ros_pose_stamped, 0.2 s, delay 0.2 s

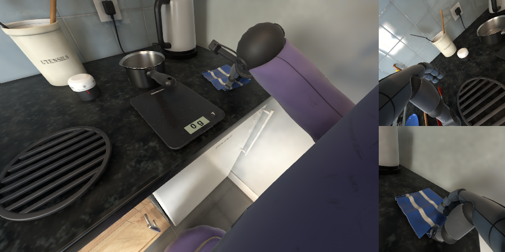R 417 -409 28, 37 -10 -92, 17 -97 18, 36, tips 16 14 105, 26 66 107, 7 66 107. L 456 104 183, 0 0 -100, -100 0 0, 83, tips 17 11 104, 26 -92 107, 7 -92 107. Head -40 48. Camera 205 -51 248, 51 -43 -74, -64 -77 0
right_pose: {position: {x: 0.4166, y: -0.4088, z: 0.0281}, orientation: {x: 0.975, y: 0.099, z: 0.184, w: 0.071}}
right_gripper: {position: 0.0363}
right_thumb: {thumb_x: 0.0163, thumb_y: 0.0143, thumb_z: 0.1055}
right_index: {index_x: 0.0263, index_y: 0.0662, index_z: 0.1067}
right_middle: {middle_x: 0.0072, middle_y: 0.0662, middle_z: 0.1067}
left_pose: {position: {x: 0.4560, y: 0.1040, z: 0.1829}, orientation: {x: 0.707, y: -0.707, z: -0.001, w: 0.000}}
left_gripper: {position: 0.0826}
left_thumb: {thumb_x: 0.0168, thumb_y: 0.0108, thumb_z: 0.1042}
left_index: {index_x: 0.0263, index_y: -0.0918, index_z: 0.1066}
left_middle: {middle_x: 0.0072, middle_y: -0.0918, middle_z: 0.1066}
head: {pan: -0.697, tilt: 0.836}

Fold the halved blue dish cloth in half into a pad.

right_pose: {position: {x: 0.4180, y: -0.4103, z: 0.0219}, orientation: {x: 0.975, y: 0.102, z: 0.181, w: 0.073}}
right_gripper: {position: 0.0361}
right_thumb: {thumb_x: 0.0164, thumb_y: 0.0141, thumb_z: 0.1055}
right_index: {index_x: 0.0263, index_y: 0.0656, index_z: 0.1067}
right_middle: {middle_x: 0.0072, middle_y: 0.0656, middle_z: 0.1067}
left_pose: {position: {x: 0.4560, y: 0.1039, z: 0.1829}, orientation: {x: 0.707, y: -0.707, z: -0.001, w: 0.000}}
